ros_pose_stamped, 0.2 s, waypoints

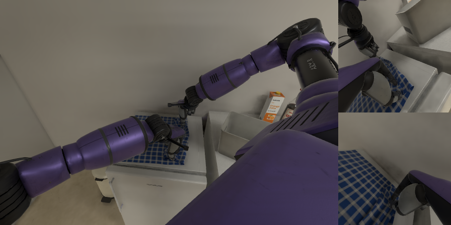R 744 -676 41, 0 0 -100, 83 -56 0, 0, tips 27 69 216, 29 94 218, 11 79 110, -17 75 98, -38 73 89. L 558 -450 28, -1 1 -100, -45 89 1, 11, tips 26 -56 217, 27 -111 220, 11 -75 129, -18 -71 115, -37 -68 104. Head -38 34. Camera 112 -54 730, 65 -51 -57, -61 -79 1
right_pose: {position: {x: 0.7439, y: -0.6760, z: 0.0407}, orientation: {x: 0.883, y: 0.469, z: 0.000, w: 0.000}}
right_gripper: {position: 0.0000}
right_thumb: {thumb_x: 0.0266, thumb_y: 0.0690, thumb_z: 0.2162}
right_index: {index_x: 0.0287, index_y: 0.0941, index_z: 0.2180}
right_middle: {middle_x: 0.0114, middle_y: 0.0786, middle_z: 0.1100}
right_ring: {ring_x: -0.0175, ring_y: 0.0752, ring_z: 0.0982}
right_little: {little_x: -0.0385, little_y: 0.0728, little_z: 0.0893}
left_pose: {position: {x: 0.5580, y: -0.4503, z: 0.0281}, orientation: {x: 0.233, y: -0.972, z: -0.007, w: 0.003}}
left_gripper: {position: 0.0111}
left_thumb: {thumb_x: 0.0264, thumb_y: -0.0557, thumb_z: 0.2173}
left_index: {index_x: 0.0272, index_y: -0.1105, index_z: 0.2198}
left_middle: {middle_x: 0.0108, middle_y: -0.0754, middle_z: 0.1289}
left_ring: {ring_x: -0.0175, ring_y: -0.0706, ring_z: 0.1149}
left_little: {little_x: -0.0370, little_y: -0.0683, little_z: 0.1042}
head: {pan: -0.661, tilt: 0.593}

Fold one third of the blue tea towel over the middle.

right_pose: {position: {x: 0.7443, y: -0.6764, z: 0.0405}, orientation: {x: 0.883, y: 0.469, z: 0.000, w: 0.001}}
right_thumb: {thumb_x: 0.0296, thumb_y: 0.0949, thumb_z: 0.2061}
right_index: {index_x: 0.0335, index_y: 0.0688, index_z: 0.2070}
right_middle: {middle_x: 0.0113, middle_y: 0.0789, middle_z: 0.1102}
right_ring: {ring_x: -0.0177, ring_y: 0.0757, ring_z: 0.0978}
right_little: {little_x: -0.0377, little_y: 0.0725, little_z: 0.0900}
left_pose: {position: {x: 0.5573, y: -0.4490, z: 0.0260}, orientation: {x: 0.233, y: -0.972, z: -0.011, w: 0.004}}
left_gripper: {position: 0.0000}
left_thumb: {thumb_x: 0.0274, thumb_y: -0.0727, thumb_z: 0.2133}
left_index: {index_x: 0.0292, index_y: -0.0935, index_z: 0.2148}
left_middle: {middle_x: 0.0108, middle_y: -0.0754, middle_z: 0.1239}
left_ring: {ring_x: -0.0175, ring_y: -0.0706, ring_z: 0.1099}
left_little: {little_x: -0.0360, little_y: -0.0683, little_z: 0.0992}
head: {pan: -0.661, tilt: 0.590}
